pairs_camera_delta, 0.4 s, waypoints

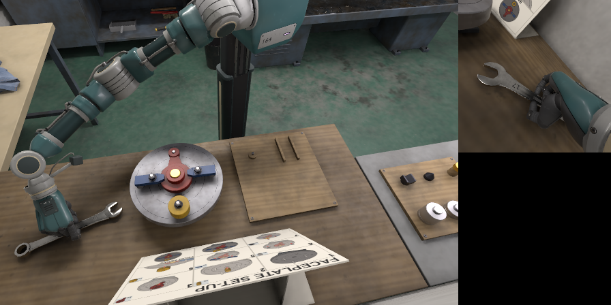R -434 218 746, 2 64 77, 48 67 -57, 8, tips 17 31 106, 18 64 107, 6 45 63, -10 42 56, -22 42 51. Base. Camera 734, 2 -58 -82

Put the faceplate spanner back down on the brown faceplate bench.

position x=+1 y=-11 z=-18 rotation rx=-0.1 ry=-0.1 rz=+0.0 grip=-8 thumb thumb_x=+1 thumb_y=+11 thumb_z=-4 index index_x=+1 index_y=-11 index_z=-4 middle middle_x=+0 middle_y=+0 middle_z=+0 ring ring_x=+0 ring_y=+0 ring_z=+0 little little_x=+0 little_y=+0 little_z=+0 | base forward=+0 left=+0 turn_left=+0.0
